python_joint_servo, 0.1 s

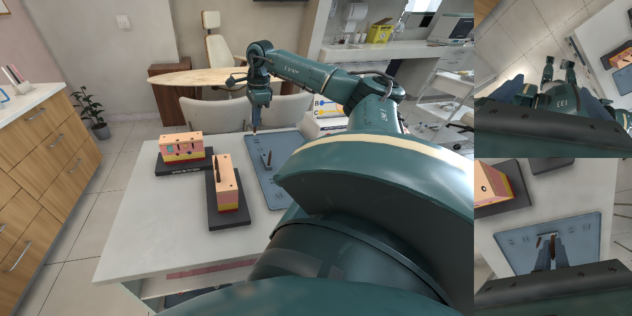R joints 85 86 -75 85 -91 100 -49, 387 -560 1057, 0 0 -100, 75 -66 0, 9. L joints 153 33 -93 94 -31 115 -107, 257 131 1387, 0 0 -100, 0 -100 0, 110. Torso joints 438. Base. Head -52 40. Camera 82 -67 1376, 47 -60 -64, -79 -62 0
right.servo_j([1.484, 1.499, -1.313, 1.491, -1.589, 1.743, -0.864])
right.gripper.move(0.009)
left.servo_j([2.679, 0.581, -1.616, 1.640, -0.542, 2.000, -1.859])
left.gripper.move(0.110)
torso.move(0.438)
base.move(0.000, 0.000, 0.000)
head.move(-0.906, 0.697)

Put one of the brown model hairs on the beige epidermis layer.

right.servo_j([1.501, 1.436, -1.301, 1.477, -1.597, 1.772, -0.815])
right.gripper.move(0.000)
left.servo_j([2.677, 0.586, -1.617, 1.652, -0.543, 1.993, -1.857])
torso.move(0.441)
